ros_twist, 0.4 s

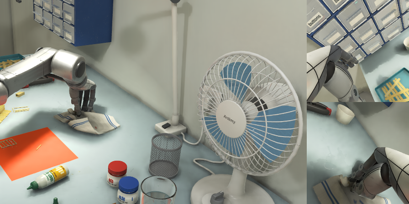R 700 -371 20, 2 1 -100, 79 61 2, 0, tips 16 38 135, 27 53 135, 9 55 136, -11 51 132. L 647 189 270, 0 0 -100, -100 0 0, 104, tips 9 10 133, 25 -112 135, 7 -113 135, -11 -113 131. Camera 175 -1361 618, 58 68 -44, 79 -61 9

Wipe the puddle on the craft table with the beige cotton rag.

right_twist: {linear: {x: -0.012, y: 0.119, z: 0.000}, angular: {x: 0.00, y: 0.00, z: 0.00}}
right_gripper: {position: 0.000}
right_thumb: {thumb_x: 0.000, thumb_y: 0.000, thumb_z: 0.000}
right_index: {index_x: 0.000, index_y: 0.000, index_z: 0.000}
right_middle: {middle_x: 0.000, middle_y: 0.000, middle_z: 0.000}
right_ring: {ring_x: 0.000, ring_y: 0.000, ring_z: 0.000}
left_twist: {linear: {x: 0.000, y: 0.001, z: 0.000}, angular: {x: 0.00, y: 0.00, z: 0.00}}
left_gripper: {position: 0.104}
left_thumb: {thumb_x: 0.000, thumb_y: 0.000, thumb_z: 0.000}
left_index: {index_x: 0.000, index_y: 0.000, index_z: 0.000}
left_middle: {middle_x: 0.000, middle_y: 0.000, middle_z: 0.000}
left_ring: {ring_x: 0.000, ring_y: 0.000, ring_z: 0.000}
